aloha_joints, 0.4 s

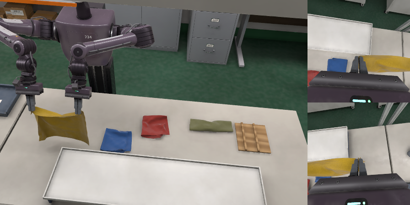R joints 127 43 -110 113 -72 1 -20, 537 -155 1121, 46 5 -88, 1 -100 -5, 3. L joints 126 26 -108 109 -72 2 -6, 530 63 1119, 47 -3 -88, 1 -100 5, 3. Torso joints 751. Base. Camera 1401 468 2130, -69 -4 -72, -9 100 3
[2.200, 0.458, -1.886, 1.902, -1.257, 0.038, -0.105, 0.02, 2.208, 0.756, -1.917, 1.977, -1.259, 0.023, -0.354, 0.02, 0.751, 0.000, 0.000, 0.000]

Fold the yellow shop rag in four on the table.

[2.202, 0.461, -1.884, 1.908, -1.259, 0.038, -0.102, 0.05, 2.207, 0.755, -1.916, 1.981, -1.260, 0.022, -0.349, 0.04, 0.751, 0.000, 0.000, 0.000]
